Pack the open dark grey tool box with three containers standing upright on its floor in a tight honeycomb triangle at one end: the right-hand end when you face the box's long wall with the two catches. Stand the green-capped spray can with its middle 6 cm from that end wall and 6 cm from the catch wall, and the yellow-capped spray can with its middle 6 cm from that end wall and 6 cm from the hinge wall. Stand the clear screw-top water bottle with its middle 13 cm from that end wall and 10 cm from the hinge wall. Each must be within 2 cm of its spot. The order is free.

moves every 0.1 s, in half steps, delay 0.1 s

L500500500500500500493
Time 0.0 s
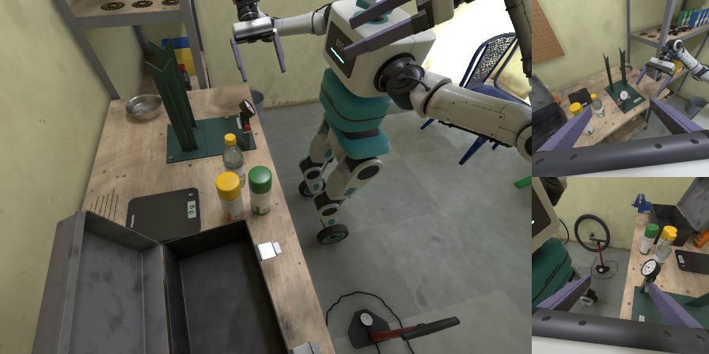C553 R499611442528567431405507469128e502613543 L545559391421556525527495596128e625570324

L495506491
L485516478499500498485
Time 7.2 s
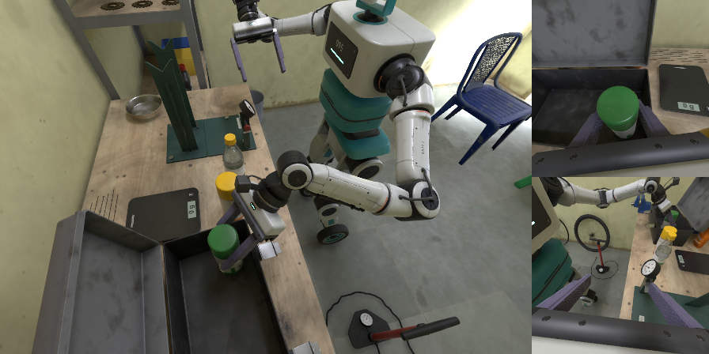C553 R499611442528567431405507469128e502613543 L472639298439571465450500586065e584616321

L500510500
hold
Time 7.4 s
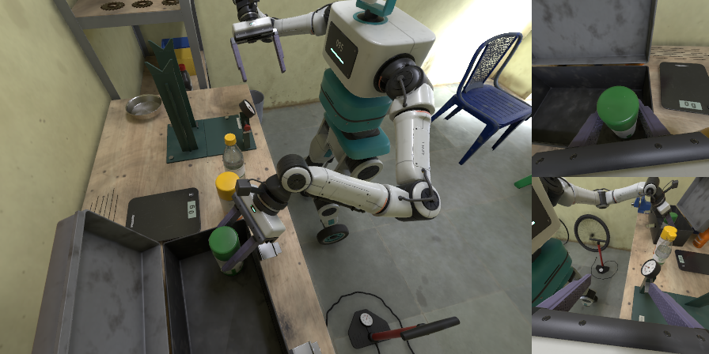C553 R499611442528567431405507469128e502613543 L472640298439571465449500586065e584617321

hold
L501502502500500500510
L501502502500500500509
hold
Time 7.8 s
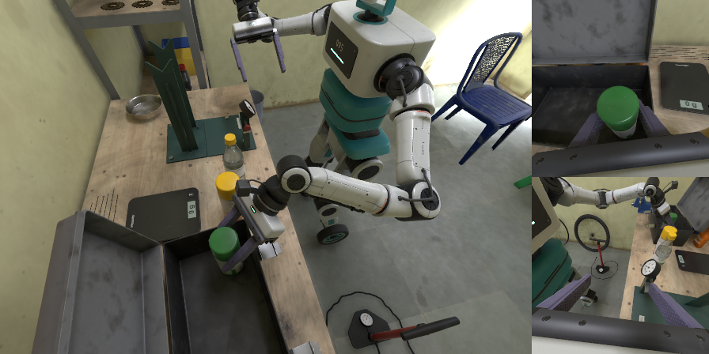C553 R499611442528567431405507469128e502613543 L472640298439571464449500586065e584617321

hold
hold
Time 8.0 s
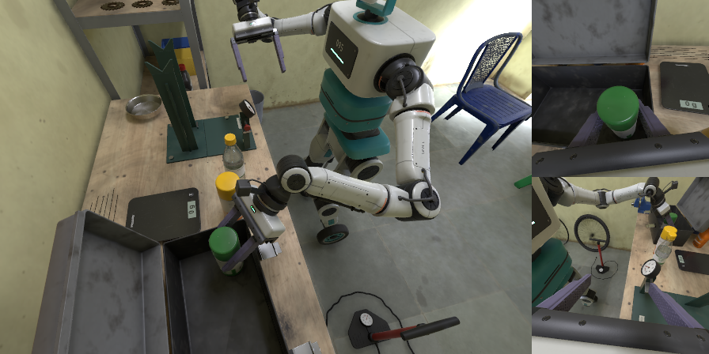C553 R499611442528567431405507469128e502613543 L472641298439571465449500586075e584617321

hold
L503492501
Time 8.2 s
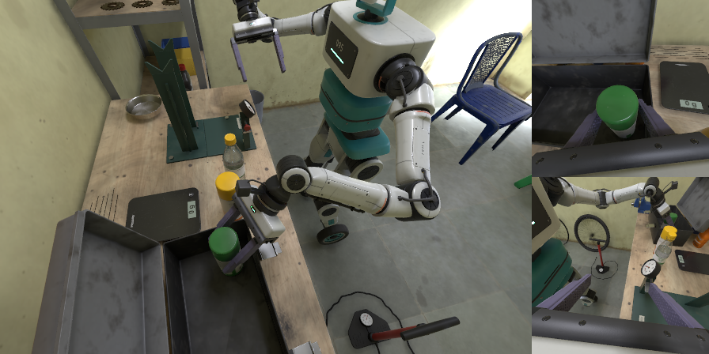C553 R499611442528567431405507469128e502613543 L472641298439571465449500586074e584617321

L507476502
L513456506
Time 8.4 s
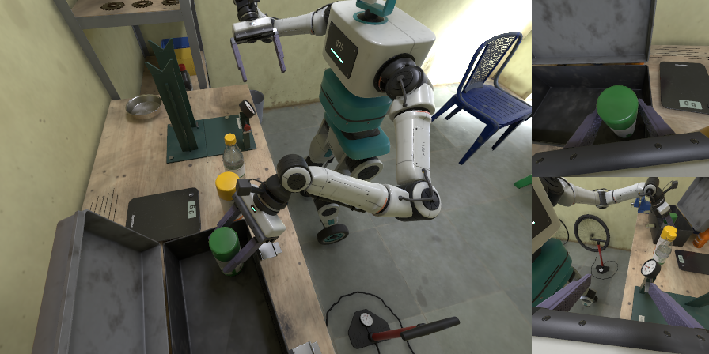C553 R499611442528567431405507469128e502613543 L473638298439571465449500586074e584616320

L519440512
L529428521500500500516
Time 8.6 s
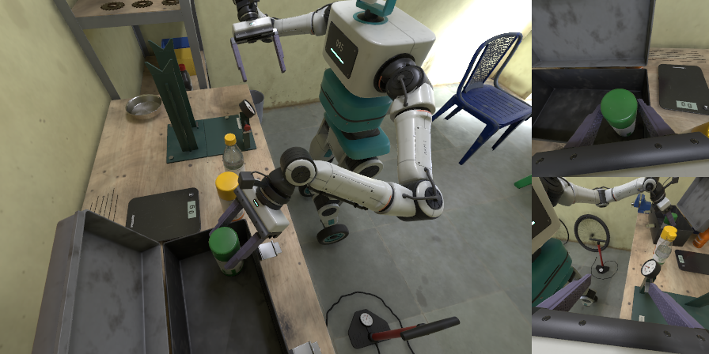C553 R499611442528567431405507469128e502613543 L475632299439571465449500586074e585614319

L541416530500502500500e508474493
L548418544501510497532
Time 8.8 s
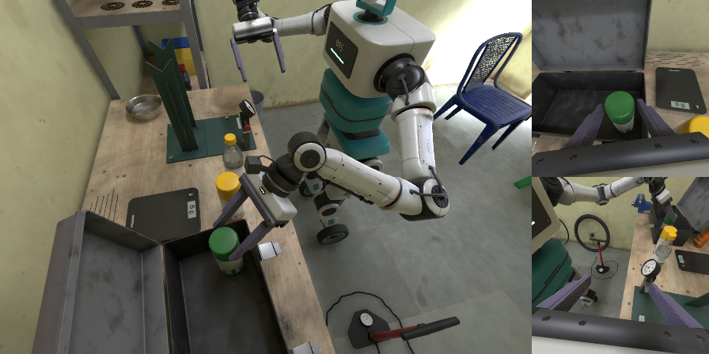C553 R499611442528567431405507469128e502613543 L479622303439571465450500587077e586611319

L554430559500522496500
L548446572500530496500
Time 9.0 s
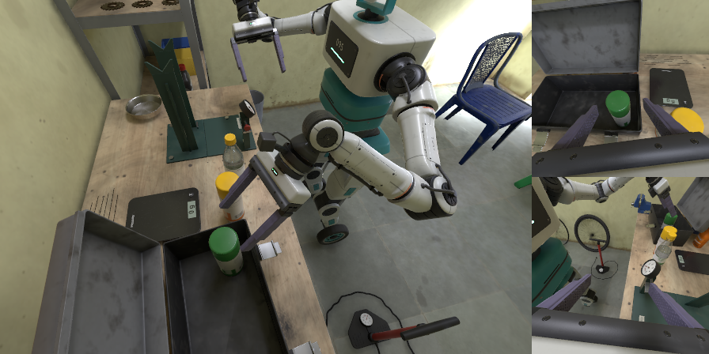C553 R499611442528567431405507469128e502613543 L485614309437572469457501590106e589607317

L535462583503536497500
L519482591502538495500
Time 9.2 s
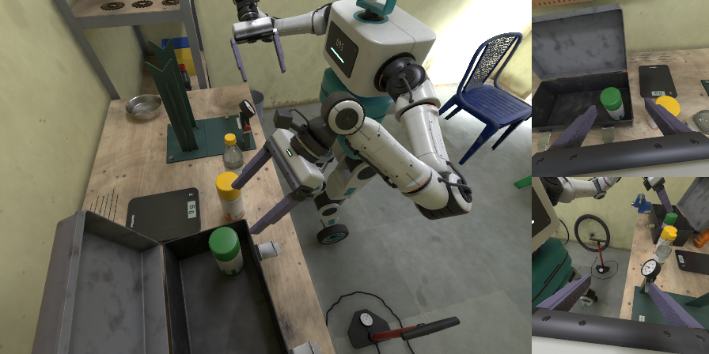C553 R499611442528567431405507469128e502613543 L489610318434572478469501595106e593604316

L503500595502536495500
L486520588503534497500
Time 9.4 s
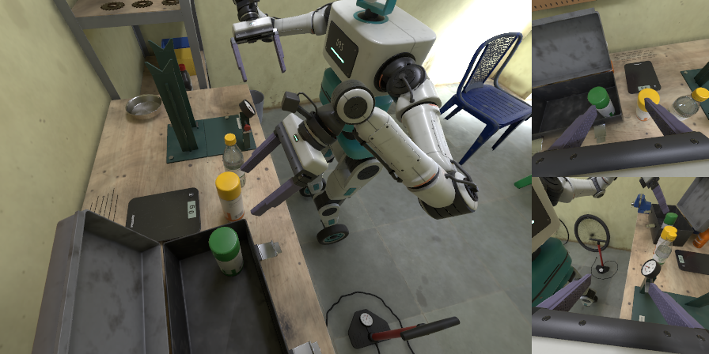C553 R499611442528567431405507469128e502613543 L490609328434574487482501598106e592604317

L473538576501528497500
L470546556501520497500
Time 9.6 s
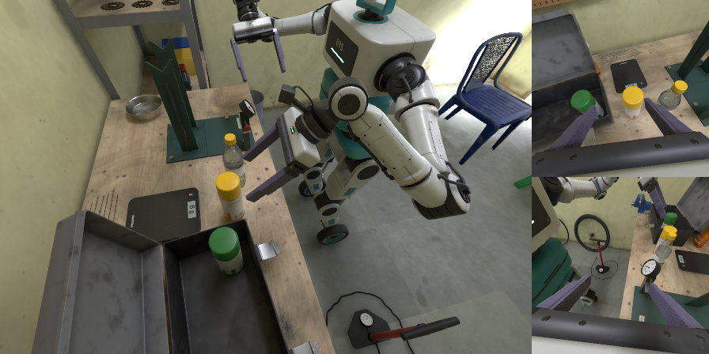C553 R499611442528567431405507469128e502613543 L488613337433574495493501600106e589607317

L473542529502512499500
L483530511
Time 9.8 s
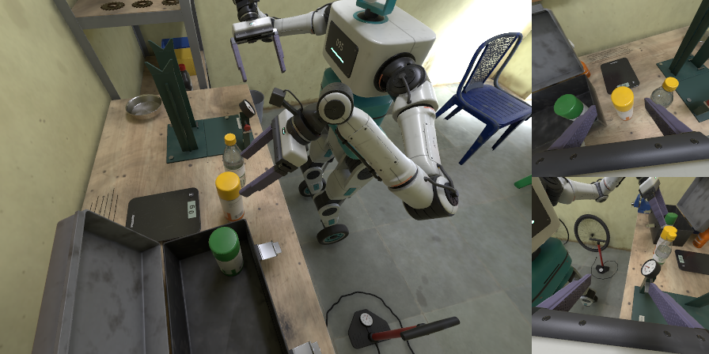C553 R499611442528567431405507469128e502613543 L484618341434575499498500600106e587610318

hold
L498502501500500500500
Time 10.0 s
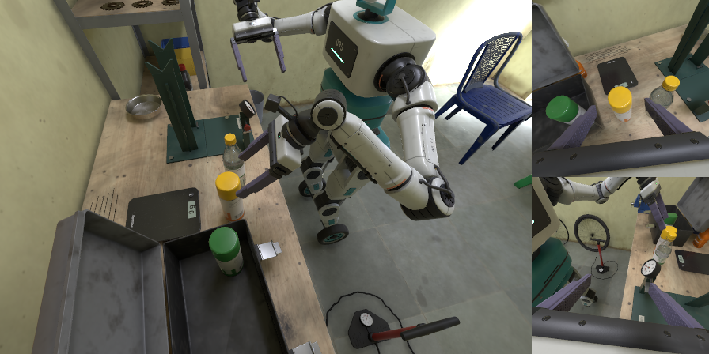C553 R499611442528567431405507469128e502613543 L484620341433575499499500600106e587611318

hold
hold
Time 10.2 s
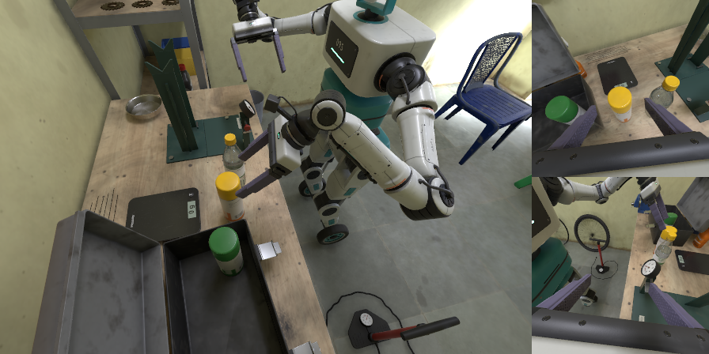C553 R499611442528567431405507469128e502613543 L483620341434575499499500600106e587611318

L491514499
L480532499
